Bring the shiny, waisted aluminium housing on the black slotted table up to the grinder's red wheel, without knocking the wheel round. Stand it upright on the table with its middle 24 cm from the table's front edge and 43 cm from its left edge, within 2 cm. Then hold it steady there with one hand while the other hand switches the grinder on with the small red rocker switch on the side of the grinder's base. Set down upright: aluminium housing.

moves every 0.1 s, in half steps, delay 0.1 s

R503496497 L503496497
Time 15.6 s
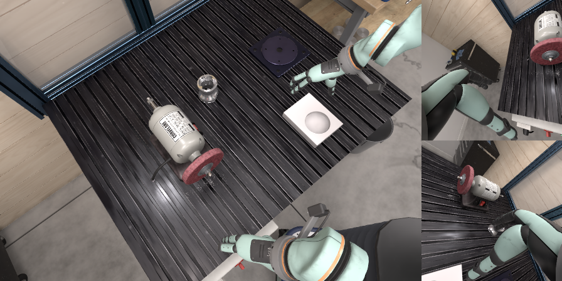C568 R556664350500600500401500513081t513490603i518589604m503589605e632570345 L507649255500600500599500487080t513510603i518411604m503411605e529611176

R494502503499504501500
R483510512496510504500
R473516524492518509500 L501498499
R464524532488526513500
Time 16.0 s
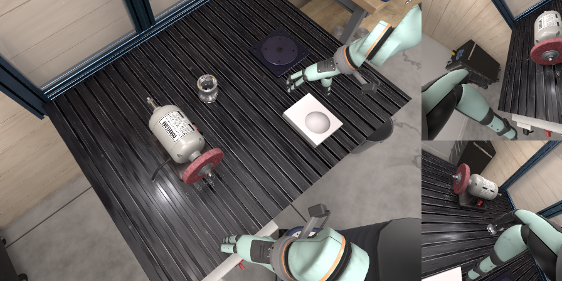C568 R553666352498600497402498519081t513490603i518589604m503589605e633573347 L507649254500600500599500487080t513510603i518411604m503411605e529611176

R458528537488528516500
R453530539489530515500
R452528537489532515500
R452528537488532516500
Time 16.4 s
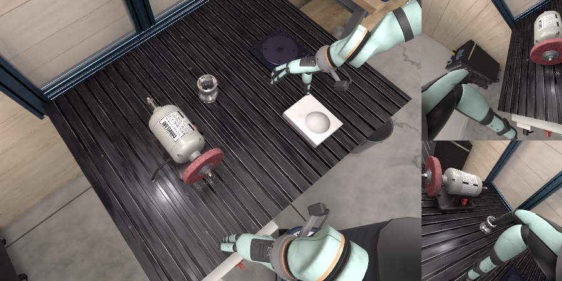C568 R543673361486598489409492541081t513490603i518589604m503590605e632588357 L507649255500600500599500487080t513510603i518411604m503411605e529611176

R453530539488530516500
R453530539488530516500
R453528539488532516500
R453530539488532516500
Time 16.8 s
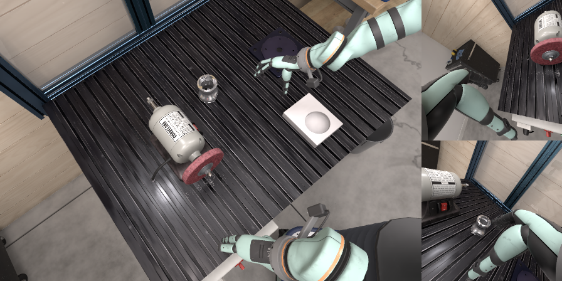C568 R533680368474595484420488559081t513490603i518589604m503590605e627603362 L507649255500600500599500487080t513510603i518411604m503411605e529611176

R453530539488530516500
R453530539488530516500
R453530539489532515500
R453530539489532515500
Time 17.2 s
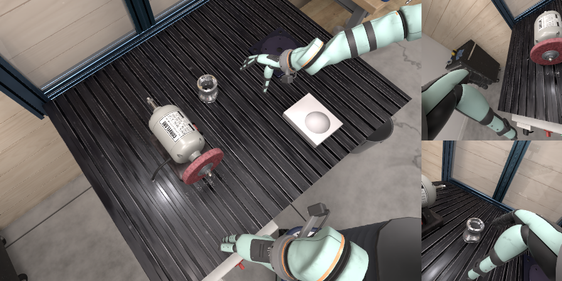C568 R520688378458589482440488579081t513490603i518589604m503590605e621619364 L507649255500600500599500487080t513510603i518411604m503411605e529611176

R453530539488532516500
R455528537488532516500
R455530537488532516500
R452530537488532516500
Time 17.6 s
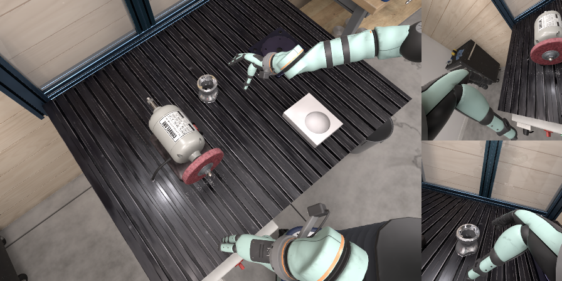C568 R510694386446583484459491591081t513490603i518589604m503590605e612634361 L507649255500600500599500487080t513510603i518411604m503411605e529611176

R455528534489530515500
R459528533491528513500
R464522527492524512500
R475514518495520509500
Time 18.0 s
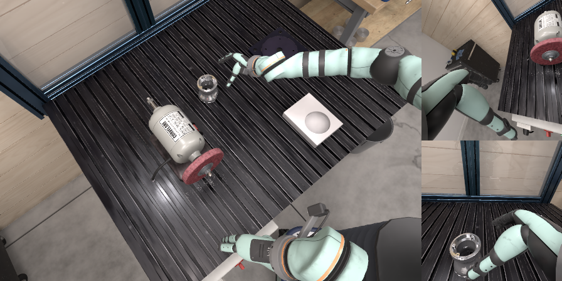C568 R498703395434575490482498598081t513490603i518589604m503590605e600647355 L507649255500600500599500487080t513510603i518411604m503411605e529611176

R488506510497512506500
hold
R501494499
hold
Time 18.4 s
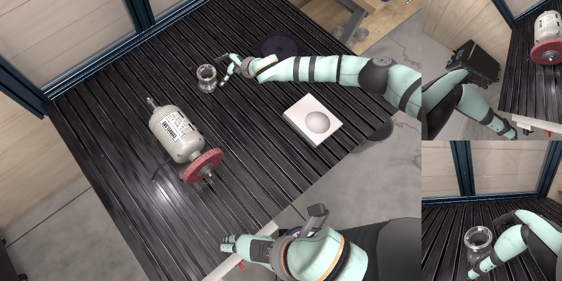C568 R495704397431572493489500599081t513490603i518589604m503590605e593650350 L507649255500600500599500487080t513510603i518411604m503411605e529611176

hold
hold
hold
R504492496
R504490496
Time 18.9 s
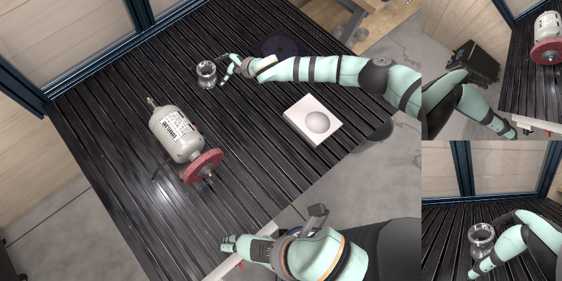C568 R495704398431572493489500599081t513490603i518589604m503590605e593650350 L507649255500600500599500487080t513510603i518411604m503411605e529611176

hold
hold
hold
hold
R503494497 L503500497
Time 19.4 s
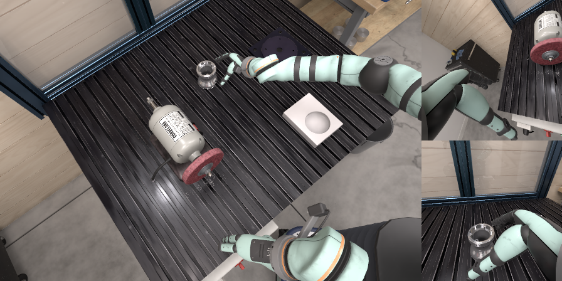C568 R495704397431572493489500599081t513490603i518589604m503590605e594650351 L507649255500600500599500487080t513510603i518411604m503411605e529611176

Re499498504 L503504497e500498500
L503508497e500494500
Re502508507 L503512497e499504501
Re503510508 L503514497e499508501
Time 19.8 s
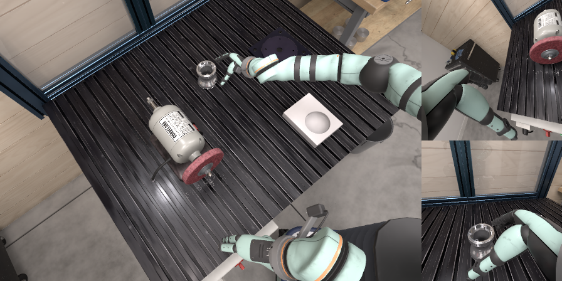C568 R495704397431572493490500599081t513490603i518589604m503590605e594650351 L507651255500600500599500487080t513510603i518411604m503411605e529611176

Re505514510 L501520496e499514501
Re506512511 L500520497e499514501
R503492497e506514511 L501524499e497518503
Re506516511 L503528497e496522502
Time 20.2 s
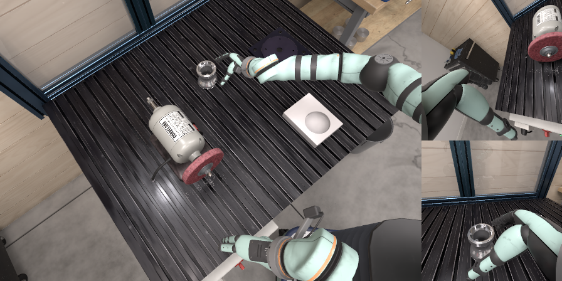C568 R495704397431572493490500599081t513490603i518589604m503590605e596652354 L507656255500600500599500487080t513510603i518411604m503411605e529613176

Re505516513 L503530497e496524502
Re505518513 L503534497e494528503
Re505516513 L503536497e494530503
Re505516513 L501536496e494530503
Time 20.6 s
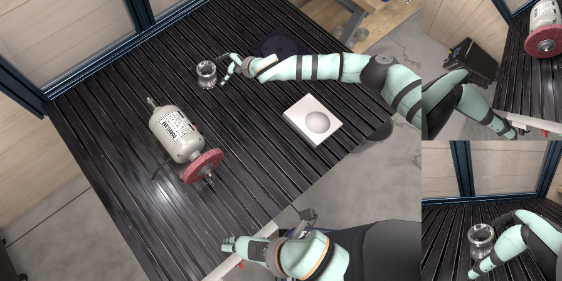C568 R495704397431572493490500599081t513490603i518589604m503590605e598656357 L507665255500600500599500487080t513510603i518411604m503411605e528618176

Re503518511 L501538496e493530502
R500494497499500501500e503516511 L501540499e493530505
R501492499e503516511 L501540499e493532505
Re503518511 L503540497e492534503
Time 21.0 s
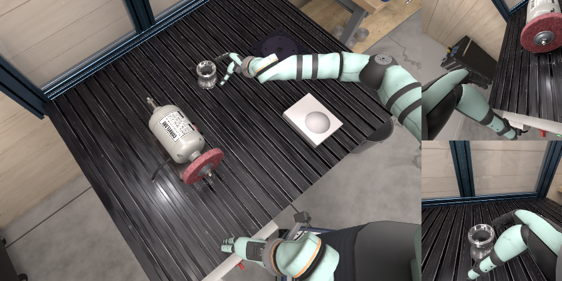C568 R495703397431572493490500599081t513490603i518589604m503590605e599659360 L507673255500600500599500487080t513510603i518411604m503411605e527625176

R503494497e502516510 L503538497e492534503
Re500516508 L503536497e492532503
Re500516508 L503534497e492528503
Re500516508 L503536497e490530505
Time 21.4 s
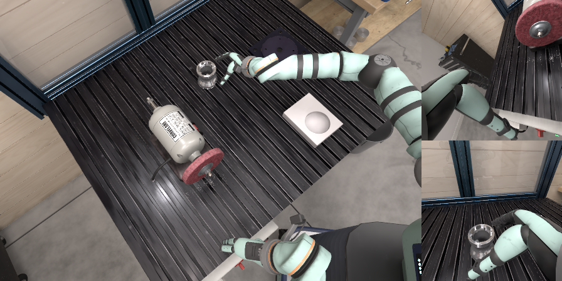C568 R495703397431572493490500599081t513490603i518589604m503590605e601663362 L507684255500600500599500487080t513510603i518411604m503411605e525632176

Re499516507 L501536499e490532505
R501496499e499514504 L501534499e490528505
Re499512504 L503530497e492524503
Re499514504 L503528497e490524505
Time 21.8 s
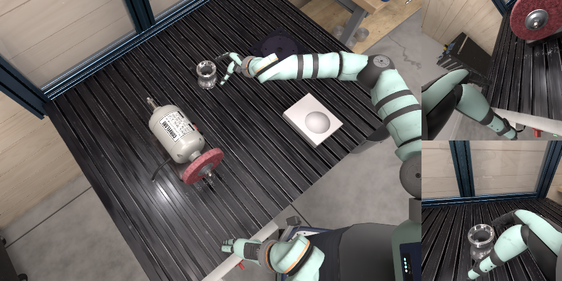C568 R495703397431572493490500599081t513490603i518589604m503590605e601665364 L507692255500600500599500487080t513510603i518411604m503411605e523638177

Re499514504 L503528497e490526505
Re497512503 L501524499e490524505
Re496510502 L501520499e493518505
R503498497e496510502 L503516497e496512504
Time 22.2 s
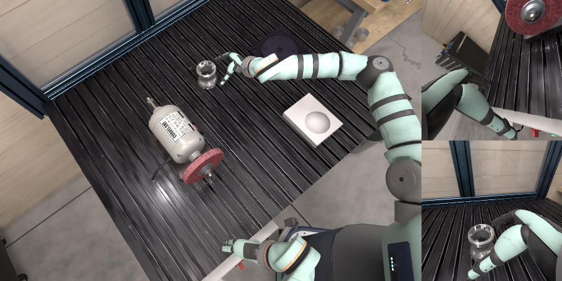C568 R495704397431572493490500599081t513490603i518589604m503590605e602667365 L507699255500600500599500487080t513510603i518411604m503411605e521643177

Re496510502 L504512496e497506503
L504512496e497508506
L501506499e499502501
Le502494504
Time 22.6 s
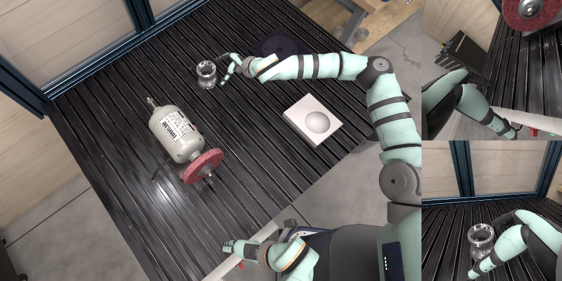C568 R495703397431572493490500599081t513490603i518589604m503590605e602668365 L507701255500600500599500487080t513510603i518411604m503411605e520644178

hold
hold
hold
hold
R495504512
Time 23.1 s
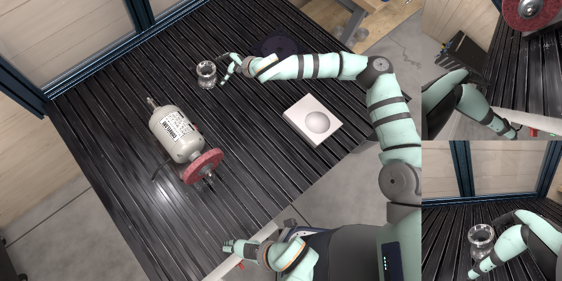C568 R495703397431572493490500599081t513490603i518589604m503590605e602668365 L507702255500600500599500487080t513510603i518411604m503411605e521643178

R487510529
R482516540
R478518545
R476522541 L503498497
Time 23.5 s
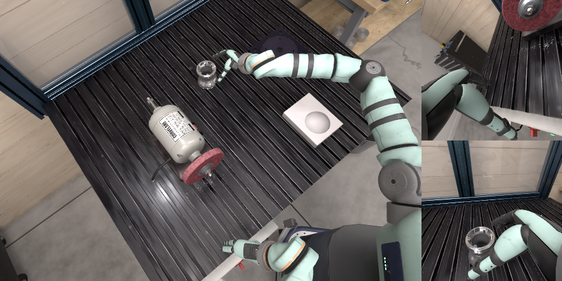C568 R493705402431572492489500599081t513490603i518589604m503590605e598673365 L507702255500600500599500487080t513510603i518411604m503411605e520643178

R476526532503502500500
R475530515
R475534501
R479530497
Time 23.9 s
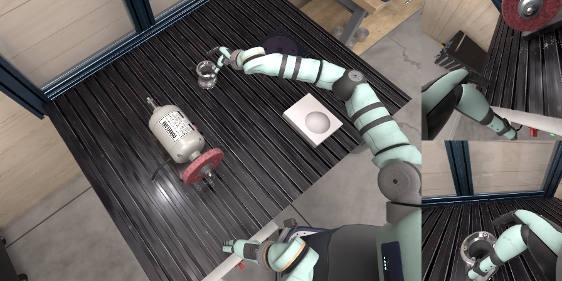C568 R487711411431572493490500599081t513490603i518589604m503590605e589681363 L507702255500600500599500487080t513510603i518411604m503411605e521643178

R486522495
R493510496
R500500497
hold
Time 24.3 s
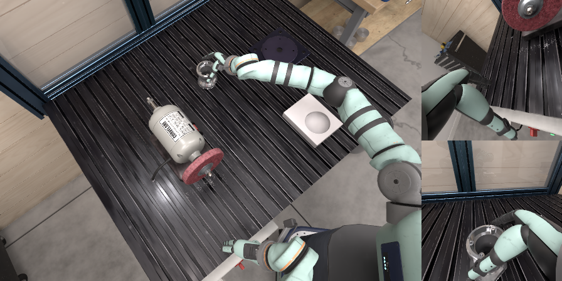C568 R482718410431572493490500599081t513490603i518589604m503590605e584685361 L507702255500600500599500487080t513510603i518411604m503411605e521643178

hold
Rt500502501i500498501m500497500
Rt500505501i500495501m500495500
Rt500504501m500495500
Rt500506500i500495500m500495500
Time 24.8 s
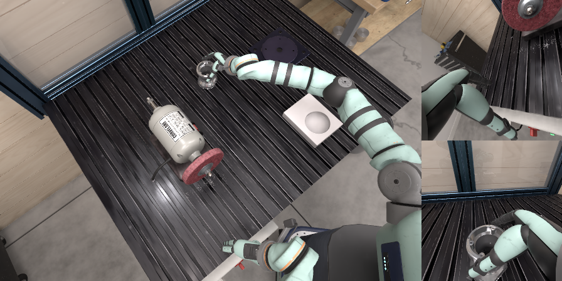C568 R482718410431572493490500600080t513493604i518585605m503586605e584685361 L507702255500600500599500487080t513510603i518411604m503411605e521643178

Rt500506500i500495500m500495500
Rt500505500i500495500m500495500
Rt500506500i500495500m500495500
Rt500501500i500501500m500495500
Rt500510501i500495501m500498500
Rt500519501i500488501m500495500
Rt501527499i499482501m500492500
hold
Ri499483500
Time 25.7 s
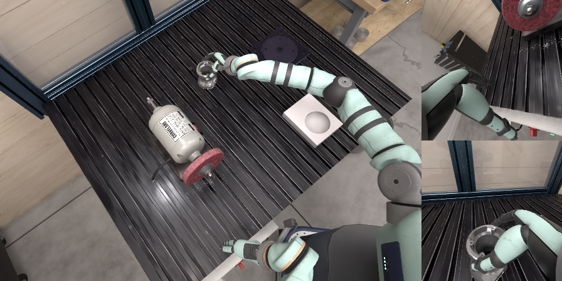C568 R482718410431572493490500600065t513501605i518579606m503579605e584685361 L507702255500600500599500487080t513510603i518411604m503411605e521643178

Rm501492500
hold
R503492497 L503498500t500498501i500502501m500503500
R503472494 L505500507503506506500t500492501i500508501m500508500
R505450488500498500500 L506502514507512510500t500489501i500511501m500512500
R520452458500490500500 L509504519510518512500t500488500i500512500m500512500
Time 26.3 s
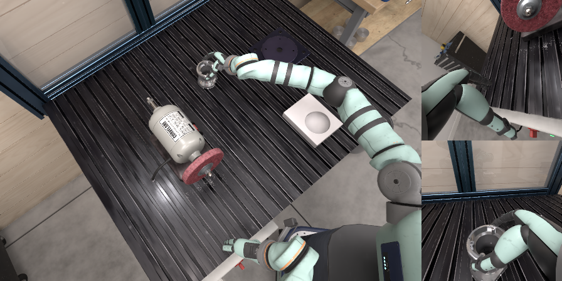C568 R482716410431572493490500600065t512501605i518579605m503579605e585684361 L507702256498600501599502485080t513508604i518414605m503414605e520643178

R534466425500484500500 L512506528512522517500t500489500i500511500m500512500
R540480407500480500500 L514506532512524519500t500488500i500511500m500512500
R542490399500478500500e556452511 L513508533514526521500t500488500i500512500m500512500
R540496398499476501500 L510510534515526519500t500490500i500505500m500502500
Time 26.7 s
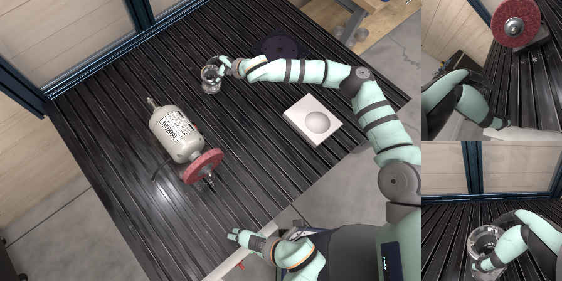C568 R488709396432572487480499598065t512501605i518579605m503579605e596677364 L509704262487599509594515470051t513493605i518429606m503429605e519649179

R539498397499476499500 L510508534515526519500t500499500m500501500
R540496395499476499500 L511506535515526519500t500498500i500502500m500503500
R543496395499476499500 L513510533515526519500t501489498i500510498m500506499
R543496398499478499500 L513510533515526519500t500499500i500502500m500502500
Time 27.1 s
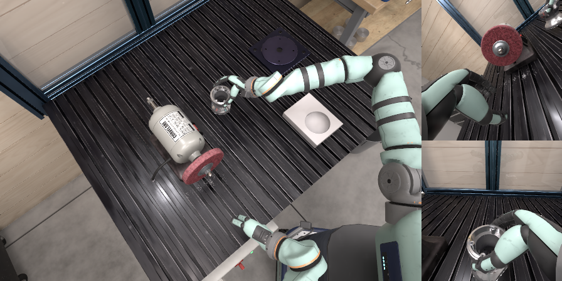C568 R496710374435572476464499593065t512501605i518579605m503579605e607664364 L510706271476594523583532454039t513486605i518435606m503434605e517657180

R540496398497478500500 L511510532515526519500t500494499i500504499m500503499
R536498400497478500500 L511510532515526519500t499504501i500496501m500500501e499534504
R532502401499480499500 L510510534515526519500e500530506
R521506404499482499500 L510510534515526519500m500499500
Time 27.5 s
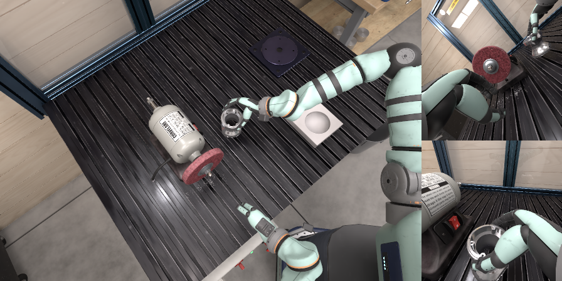C568 R504710351440572465449499586065t512501605i518579605m503579606e610651361 L512709280469587538567549443028t513480604i518440605m503438605e516665181

R510508413499486499500 L508512532514526521500i500499500
R502506431499490499500t504525498 L508510532515524519500
R500504450 L508508529512522517500
R502500472500496500500 L506506520509518514500
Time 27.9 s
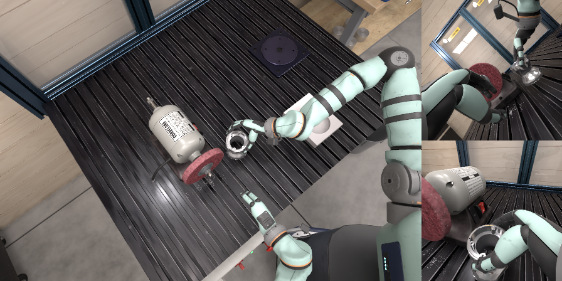C568 R507712335444572460442500581065t512501605i518579605m503579606e609659364 L514711287465579551549562438034t512484605i518437606m503437605e516673182

L506502511507512510500e502512504
L504500504504506504500
L503498500
hold
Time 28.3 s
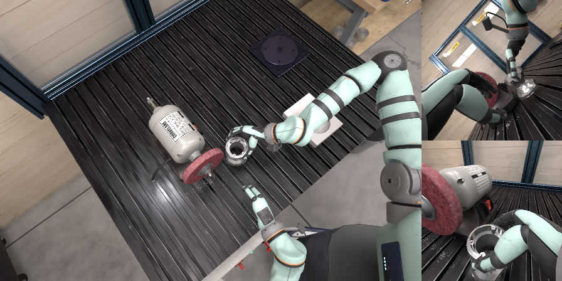C568 R507712330445572458440500580065t513501604i518579605m503579606e608663364 L515712292465572560536569437034t512484605i518437605m503437605e516676183

R501496499
hold
hold
hold
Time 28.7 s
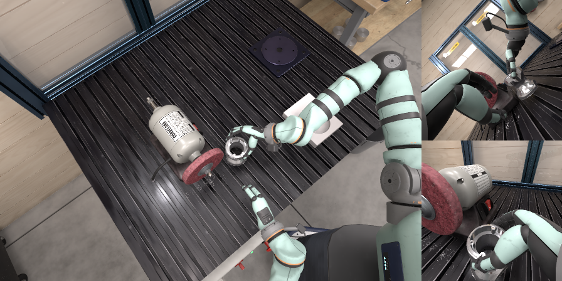C568 R507713330445572458440500580065t513502604i518579605m503579606e608663364 L515712292465572560536569437034t512484605i518437605m503437605e516676183

L503494497
L504494496
L504494496
hold
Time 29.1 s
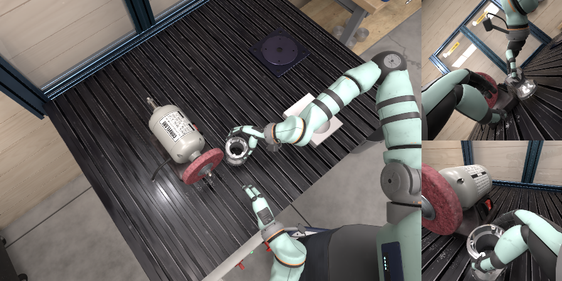C568 R507713330445572458440500580065t513502604i518579605m503579606e608663364 L515712292465572560536569437034t512484605i518437605m503437605e516676183

hold
R491508489
R478520480t501524499
R477520481499500501500
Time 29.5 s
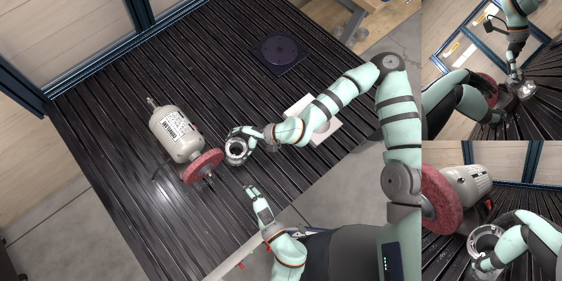C568 R506714329445572458440500580065t513502604i518579605m503579606e607667365 L515712292465572560536569437034t512484605i518437605m503437605e516675183

R482516484
R494506489
hold
hold
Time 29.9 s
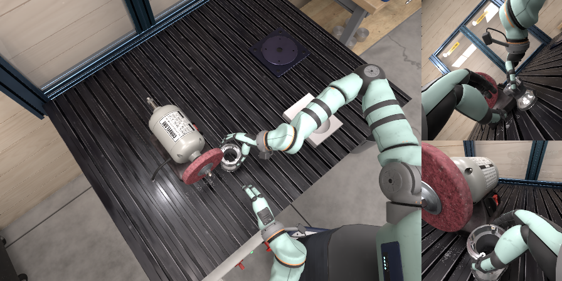C568 R501718326445572458440500580065t513501605i518579605m503579606e602678365 L515712292466572560536569437034t512484605i518437605m503437605e516675183

hold
hold
hold
R501498499t501513501i499491501m501496500
R501500499t499500500i500500501m500500501
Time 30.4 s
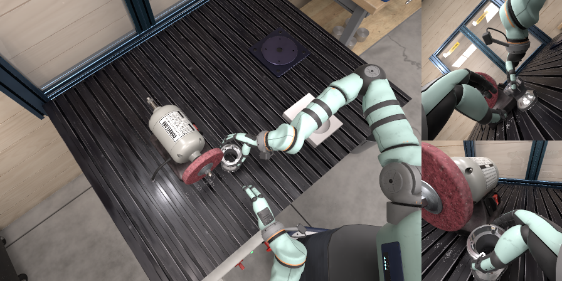C568 R502718326445572458440501580065t513501605i518579605m503578606e602678365 L515712292465572560536569437034t512484605i518437605m503437605e516675183

R503498497t500499500i500501500m500501500
R504494498t499499500i500501500m500502500
R510482507t499498500i500501500m500502500
R521466519501502501500t500498500i500502500m500503500 L501496501
